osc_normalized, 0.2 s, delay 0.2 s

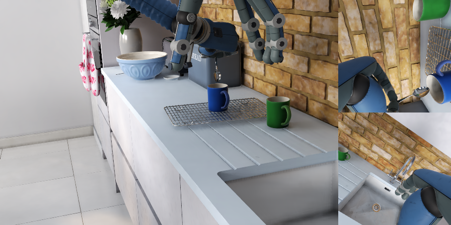R 685 -285 358, 0 0 -100, 100 0 0, 154, tips 26 -17 196, 37 167 198, 7 168 200, -22 168 194. L 975 451 230, 18 88 -44, -98 18 -4, 0, tips 30 -61 176, 34 -84 178, 11 -71 109, -18 -67 97. Camera 360 -1053 496, 26 92 -29, 96 -28 -6

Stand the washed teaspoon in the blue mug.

[0.000, 0.000, 0.000, 0.000, 0.000, 0.000, -1.00, 0.000, 0.000, 0.000, 0.000, 0.000, 0.000, 0.000, 0.000, 0.000, 0.000, 0.000, 0.000, -0.004, -0.027, -0.199, -0.001, 0.004, -0.004, 1.00, 0.000, 0.000, 0.000, 0.000, 0.000, 0.000, 0.000, 0.000, 0.000, 0.000, 0.000, 0.000]
